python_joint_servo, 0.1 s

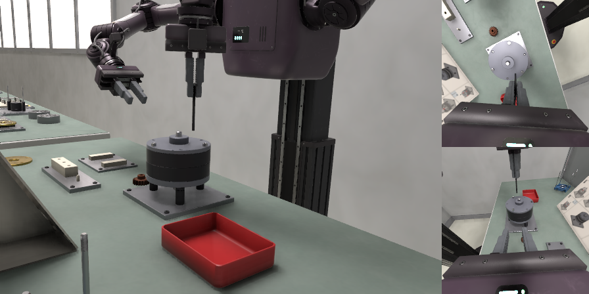R joints 98 83 -117 122 -30 39 49, 385 -139 190, -1 88 -47, 100 1 0, 28. L joints 139 29 -128 123 -58 29 -123, 398 116 230, 0 0 -100, -86 52 0, 5. Torso joints 779. Base. Camera 855 725 293, -64 -74 -22, -76 65 4
right.servo_j([1.706, 1.443, -2.036, 2.124, -0.528, 0.675, 0.859])
right.gripper.move(0.028)
left.servo_j([2.429, 0.499, -2.237, 2.142, -1.011, 0.515, -2.145])
left.gripper.move(0.005)
torso.move(0.779)
base.move(0.000, 0.000, 0.000)

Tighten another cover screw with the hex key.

left.servo_j([2.396, 0.497, -2.201, 2.110, -1.049, 0.515, -1.901])
left.gripper.move(0.000)
